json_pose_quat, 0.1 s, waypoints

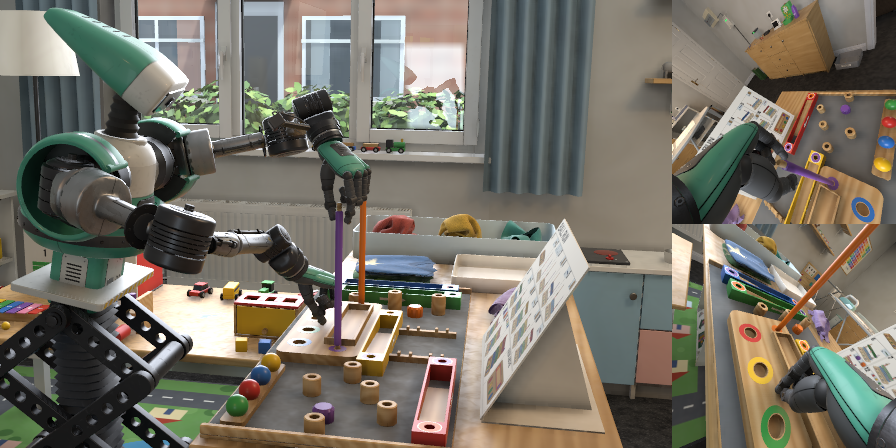R 465 44 43, 11 10 -99, 70 70 14, 0, tips 8 46 122, 18 47 124, 7 43 74, -10 41 66, -22 39 60. L 523 -96 289, -1 0 -100, -76 65 1, 13, tips 15 -27 125, 15 -67 126, 6 -43 74, -10 -40 66, -21 -39 60. Base. Camera 731 -1541 549, -14 97 -19, 99 15 1
{"right": {"position": [0.465, 0.044, 0.043], "rotation": [0.030, 0.380, 0.922, 0.066], "gripper": 0.000, "thumb": [0.008, 0.046, 0.122], "index": [0.018, 0.047, 0.124], "middle": [0.007, 0.043, 0.074], "ring": [-0.010, 0.041, 0.066], "little": [-0.022, 0.039, 0.060]}, "left": {"position": [0.523, -0.096, 0.289], "rotation": [0.003, 0.420, -0.908, -0.002], "gripper": 0.013, "thumb": [0.015, -0.027, 0.125], "index": [0.015, -0.067, 0.126], "middle": [0.006, -0.043, 0.074], "ring": [-0.010, -0.040, 0.066], "little": [-0.021, -0.039, 0.060]}, "base": [0.000, 0.000, 0.000]}

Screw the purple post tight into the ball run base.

{"right": {"position": [0.465, 0.044, 0.038], "rotation": [0.029, 0.381, 0.922, 0.064], "thumb": [0.015, 0.042, 0.125], "index": [0.017, 0.051, 0.125], "middle": [0.007, 0.043, 0.073], "little": [-0.021, 0.039, 0.060]}, "left": {"position": [0.525, -0.096, 0.289], "rotation": [0.003, 0.422, -0.906, -0.002], "thumb": [0.016, -0.027, 0.125], "index": [0.015, -0.066, 0.126], "middle": [0.006, -0.043, 0.073]}}
